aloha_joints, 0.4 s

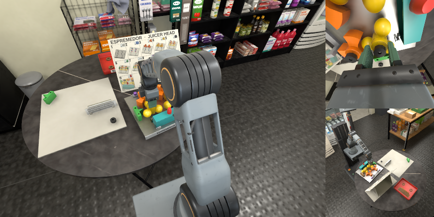R joints -2 27 98 0 55 -89, 529 13 115, 0 0 -100, -100 -1 0, 39. Torso joints 380. Base. Head -20 49. Camera 13 140 665, 62 -23 -75, -34 -94 0
[-0.027, 0.468, 1.715, 0.000, 0.960, -1.554, 0.42, 0.380, 0.000, 0.000, 0.000, -0.350, 0.850]

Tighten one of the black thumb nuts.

[-0.027, 0.468, 1.715, 0.000, 0.960, -1.556, 0.00, 0.380, 0.000, 0.000, 0.000, -0.351, 0.849]
